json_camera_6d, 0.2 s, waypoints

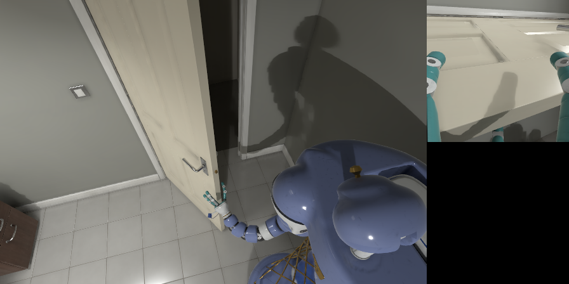R -10 301 1487, -54 -81 22, 53 -53 -66, 142, tips 0 -82 147, 71 41 146, -71 41 147. Camera 2123, -7 -60 -79
{"arm": {"position": [-0.010, 0.301, 1.487], "rotation": [-0.653, 0.248, -0.715, 0.526, -0.531, -0.664], "gripper": 0.142, "thumb": [0.000, -0.082, 0.147], "index": [0.071, 0.041, 0.146], "middle": [-0.071, 0.041, 0.147]}}

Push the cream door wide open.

{"arm": {"position": [-0.031, 0.317, 1.476], "rotation": [-0.656, 0.238, -0.717, 0.518, -0.549, -0.656], "gripper": 0.142, "thumb": [0.000, -0.082, 0.146], "index": [0.071, 0.041, 0.146], "middle": [-0.072, 0.042, 0.146]}}
